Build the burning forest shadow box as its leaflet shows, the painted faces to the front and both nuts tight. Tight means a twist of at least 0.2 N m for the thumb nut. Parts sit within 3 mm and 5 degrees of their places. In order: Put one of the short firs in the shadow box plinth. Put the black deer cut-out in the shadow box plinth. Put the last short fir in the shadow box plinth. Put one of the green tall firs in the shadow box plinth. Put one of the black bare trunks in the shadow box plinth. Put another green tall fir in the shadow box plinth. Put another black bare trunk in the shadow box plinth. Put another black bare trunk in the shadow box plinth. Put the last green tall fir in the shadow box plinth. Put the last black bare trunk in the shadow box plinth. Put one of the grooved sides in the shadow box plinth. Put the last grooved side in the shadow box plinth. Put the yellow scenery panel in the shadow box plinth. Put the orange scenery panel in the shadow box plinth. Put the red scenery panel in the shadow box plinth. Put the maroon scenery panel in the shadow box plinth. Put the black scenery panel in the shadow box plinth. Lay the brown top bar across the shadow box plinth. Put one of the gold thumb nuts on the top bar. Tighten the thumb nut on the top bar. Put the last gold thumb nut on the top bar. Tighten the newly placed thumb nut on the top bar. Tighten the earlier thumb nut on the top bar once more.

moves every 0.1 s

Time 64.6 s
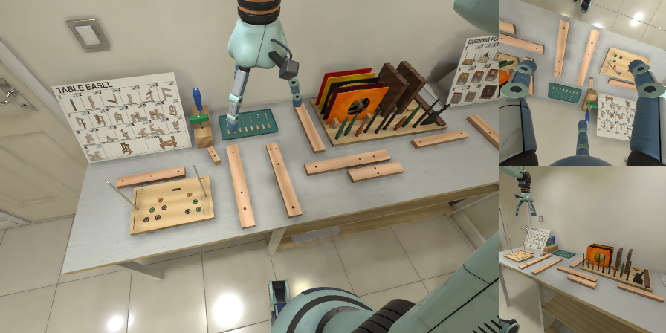C557 R504572337500600500400500506142t500418647i571541647m429541647e543508258

B522469516
B522469517
B521471516
B517476513
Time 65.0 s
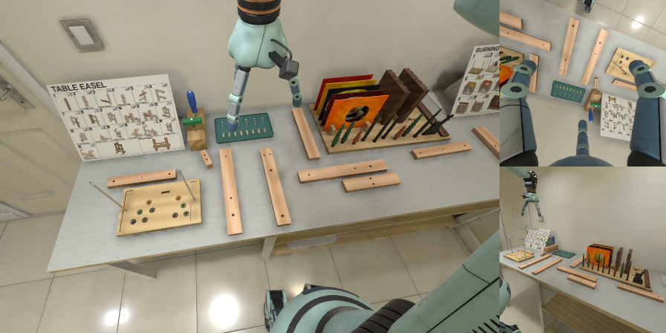C557 R504573337500600500400500506142t500418647i571541647m429541647e542508258

B513481510
B508489506
hold
hold
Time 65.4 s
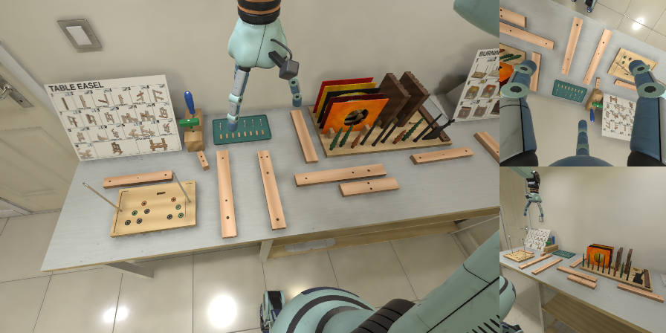C557 R504573337500600500400500505142t500418647i571541647m429541647e544508259

B500500500
B501498501
B502496502
B503496502
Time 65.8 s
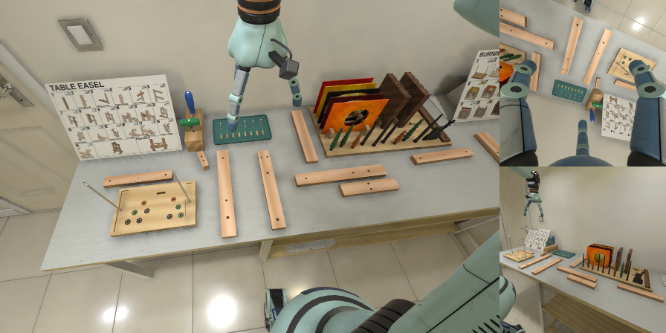C557 R504572337500600500400500506142t500418647i571541647m429541647e544508259

B503496502
B503495503
B504494503
B505493503
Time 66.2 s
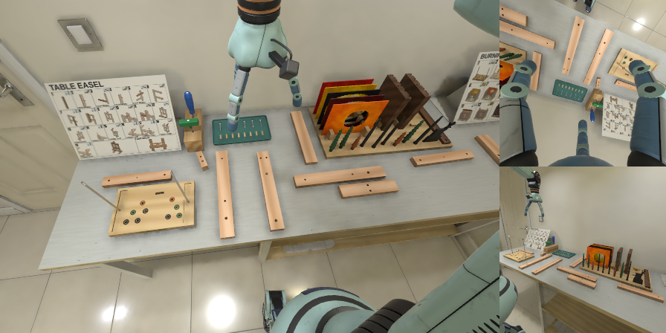C557 R504572337500600500400500506142t500418647i571541647m429541647e544508259

B505493503
B505493504
B505493504
B505492504
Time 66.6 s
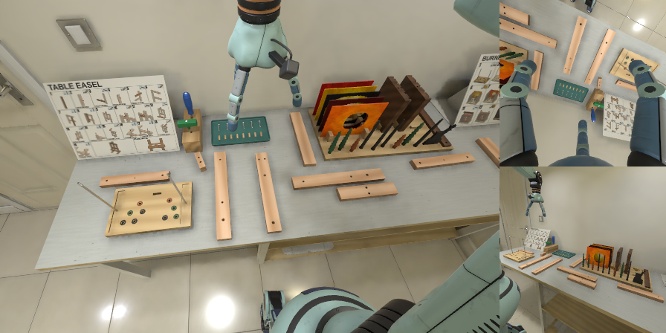C557 R504572337500600500400500506142t500418647i571541647m429541647e544508259

B506492505
B506492505
B506491505
B506491504
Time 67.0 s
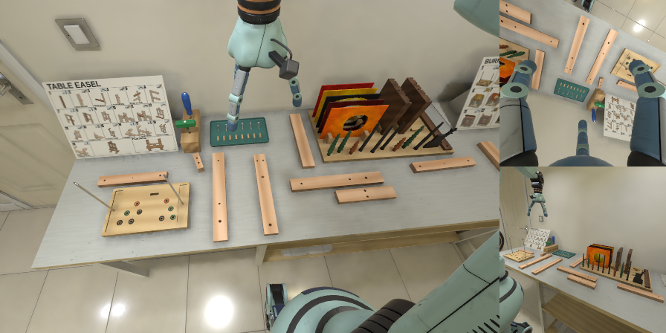C557 R504572337500600500400500506142t500418647i571541647m429541647e544508259

B506491505
B506491505
B506491505
B506492504
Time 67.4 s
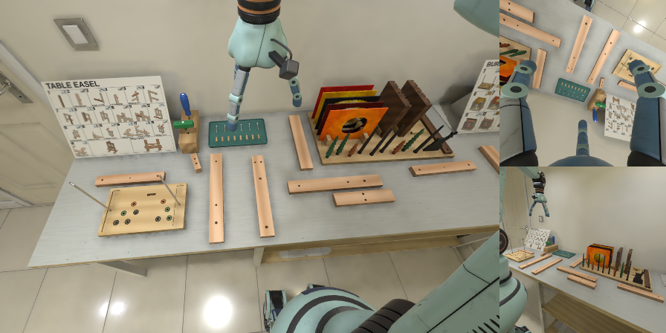C557 R504572337500600500400500506142t500418647i571541647m429541647e544508259

B506492504
B505492504
B505492504
B505492504
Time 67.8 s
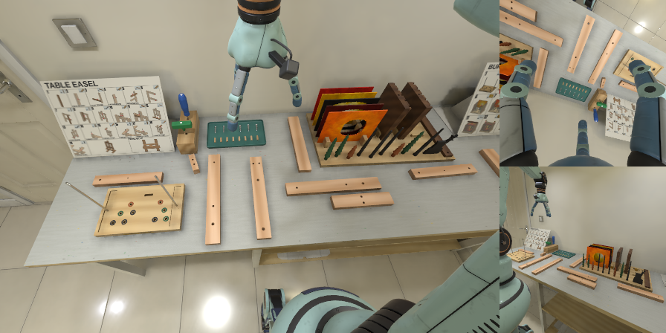C557 R504572337500600500400500506142t500418647i571541647m429541647e544508259

B505493504
B505494504
B504494503
B503495502
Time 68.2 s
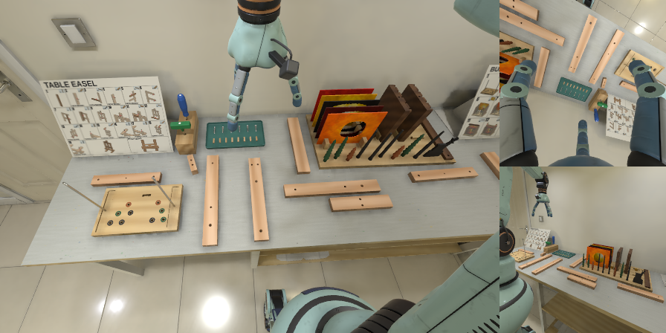C557 R504572337500600500400500506142t500418647i571541647m429541647e544508259

B503496502
B503496502
B502497502
B501498501
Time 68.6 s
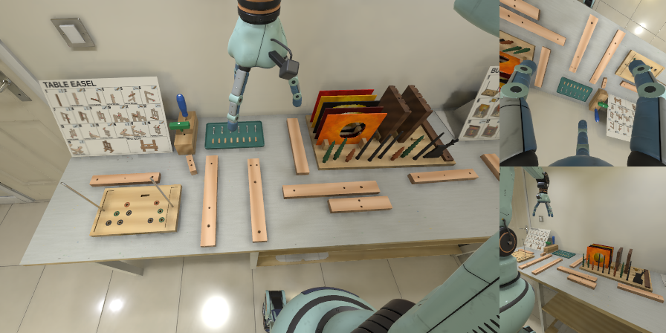C557 R504572337500600500400500506142t500418647i571541647m429541647e544508259

B501498501
hold
hold
hold
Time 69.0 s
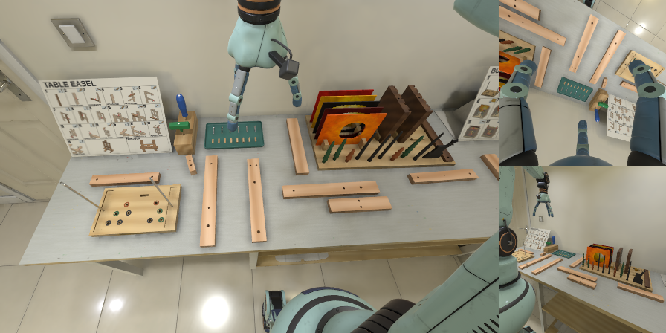C557 R504572337500600500400500505142t500418647i571541647m429541647e544508259

hold
hold
hold
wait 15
R505502501t500501501i498499501m502499501
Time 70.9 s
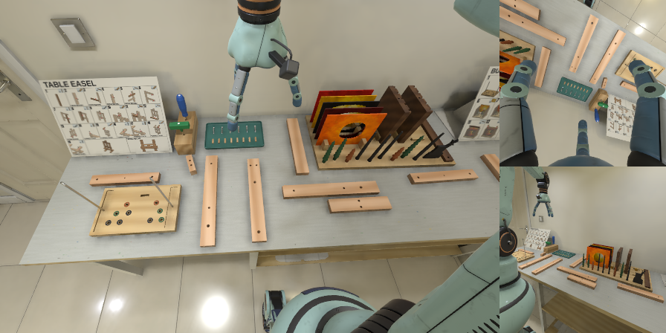C557 R504572337500600500400500505142t500418647i571541647m429541647e544508259

R511504503500501500500t500506502i492496503m508496503
R519506506500502500500t500504501i495497502m505497502
R526509509500502500500t500512503i485491504m515491504
R535513510500503500500t500501498i500500498m500500498
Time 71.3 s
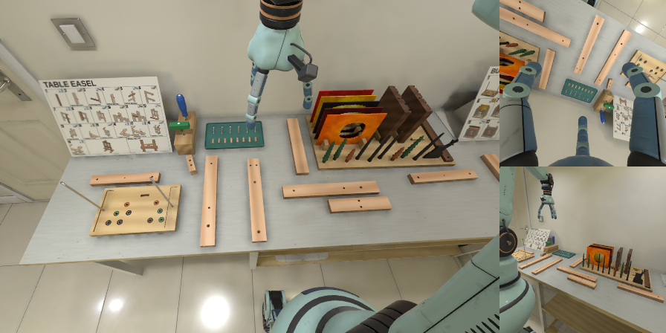C557 R512575339500600500400500508132t500424649i563537649m437537649e546508259

R542515510500503500500t500506498i497499497m503498497
R546516512500504500500t500501500i499500500m501500500
R546516514500504499500t500514502i483490502m517490502
R545517515500504499500t500502499i499499499m501499499
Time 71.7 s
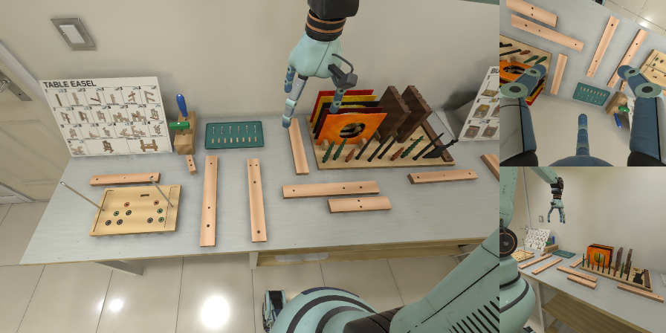C557 R533583345499600500401499514110t500434649i553531650m447531650e549508260

R544517515501504499500t500506498i498499497m502499497
R545517514501504499500t500499499i506503498m494504498
R545518513500503499500t500510500i489494500m511494500
R544516514500503499500t500506499i498499499m502499499
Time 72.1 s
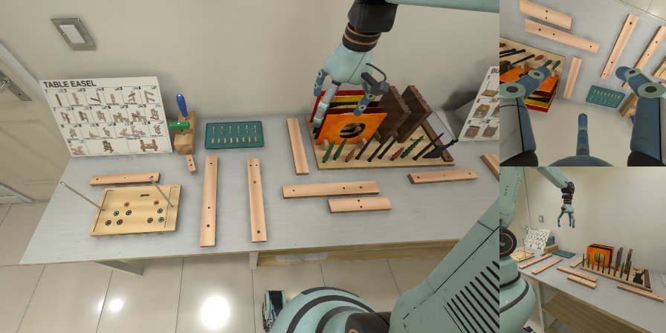C557 R553591351499600500402499519104t500439648i551530648m449530648e553510265

R544515515500504499500t500509499i493496499m507496499
R544515514500504499500t500499499i500500499m500500499
R545516512501504499500t500508500i487492499m513492499
R547518513501504500500t500504500i496498500m504498500
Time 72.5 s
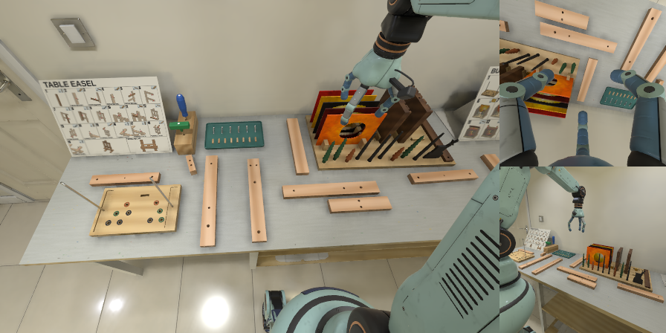C557 R570596356500600500403500524095t500444647i547528647m453528647e558513272

R548519515500504500500t500509500i493496500m507496500
R547519516500504499500t500507500i496497500m504497500
R546519516500504499500t500508500i491494500m509494500
R545517514501504499500t500502500i496498500m504498500
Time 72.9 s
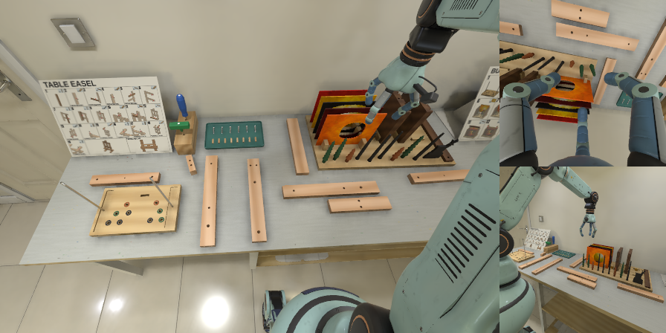C557 R593606363499600499405499530072t500455647i538521647m462521647e566520282

R545517513501504499500t500511498i485492497m515492497
R545516512501504499500t500510500i495498500m505498500
R545515512500504499500t500512500i492495500m508495500
R547516512500503499500t500503501i498498501m502498501
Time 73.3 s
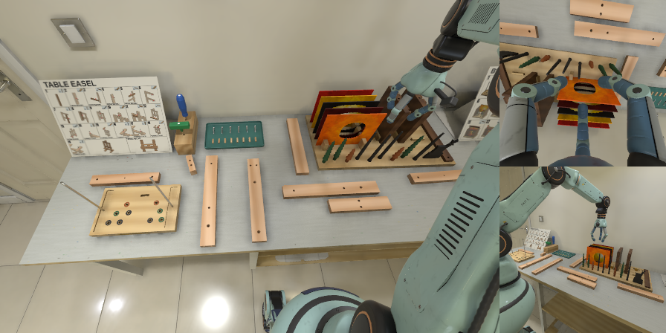C557 R613612368499600499407500536052t500466646i529517646m471517646e576528291

R546518512500503500500t500504500i496498500m504498500
R544522512501504500500t500505500i496498500m504498500
R541526512501504499500t500511500i496498500m504498500
R539529510501504499500t500505500i496498500m504498500
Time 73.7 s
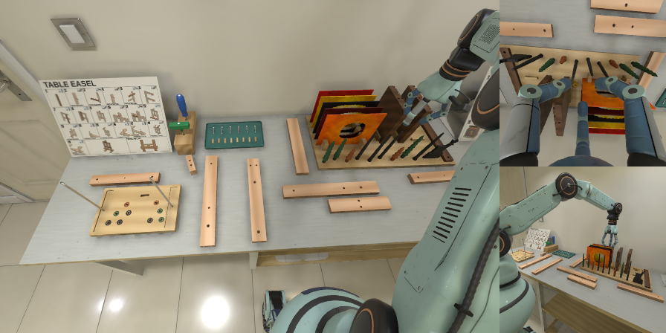C557 R632622373499600500409500541040t500474647i525515646m475515646e587541299

R538529508500504499500t500505500i496498500m504498500
R532526506500503499500t500505500i496498500m504498500
R525523505501503499500i496498500m504498500
R517516504t500504500i496498500m504497500
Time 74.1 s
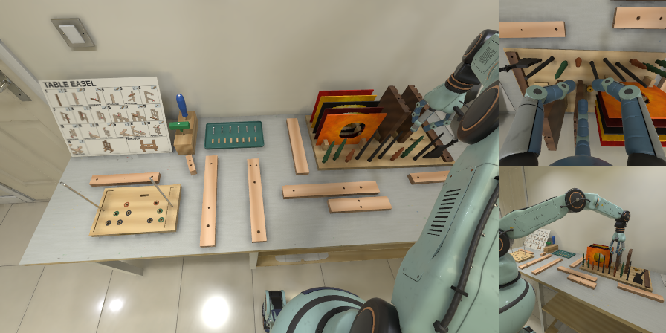C557 R643632375500600500411500545031t500479647i521513646m479513646e596555304

R512510502500501500500i496497500m504497500
R506505501500501500500t500505498i494496497m506496497
Rt500510496i488493495m512493495
Rt500499501i500500501m500500501
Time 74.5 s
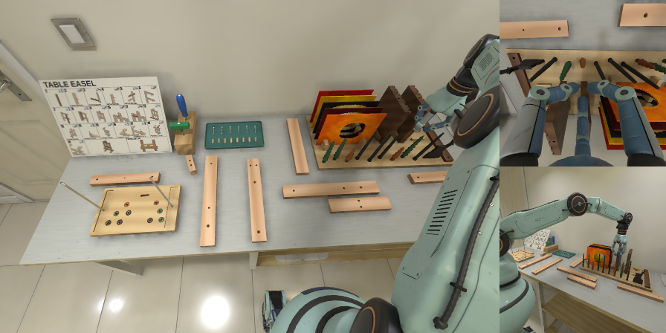C557 R647635376500600500411500546012t500486644i512507643m488507643e599559305

Rt500496502
hold
hold
hold
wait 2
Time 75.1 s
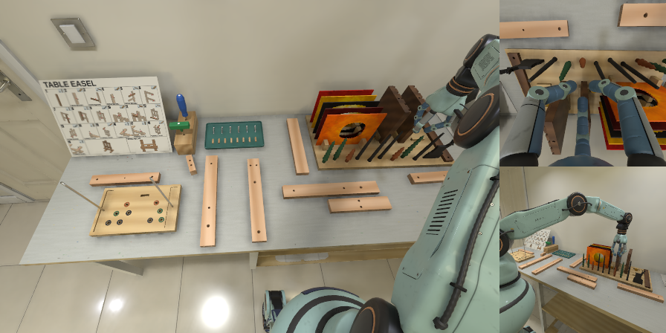C557 R647635376500600500411500546023t500481647i517510647m483510647e599559305

R500504499
R500508499
R501512499
R501516499
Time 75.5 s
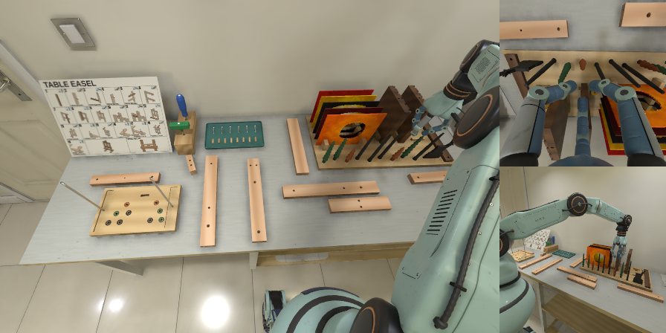C557 R647639375500600500411500546023t500481647i517510647m483510647e599560305

R500520498
R500524498
R499526498
R498528498
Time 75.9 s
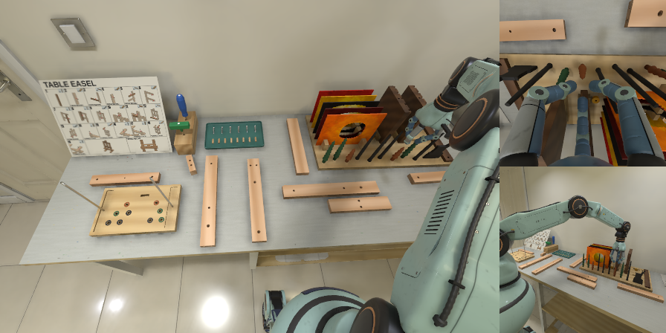C557 R647650374500600500411500546023t500481647i517510647m483510647e599562306

R498527499
R499526499
R500522499
R500518499
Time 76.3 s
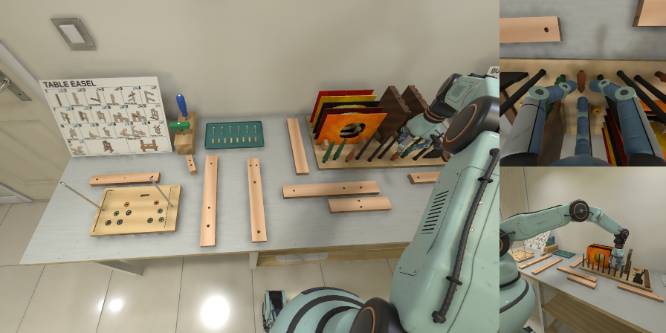C557 R646659374500600500411500546023t500481647i517510647m483510647e600566307

R501513500
R501509501
hold
R500501500
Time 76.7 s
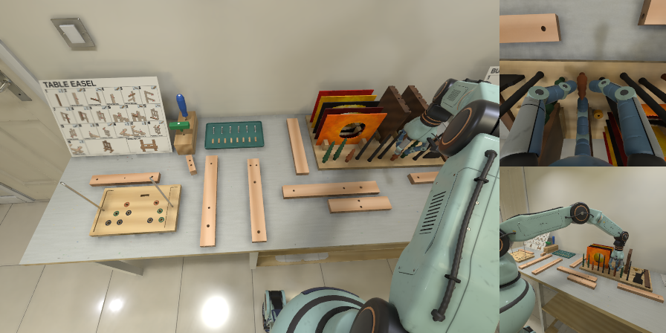C557 R647664374500600500411500546023t500481647i517510647m483510647e601569308

R500500500
hold
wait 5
R501501502
R501501503t500501499i498499499m502499499
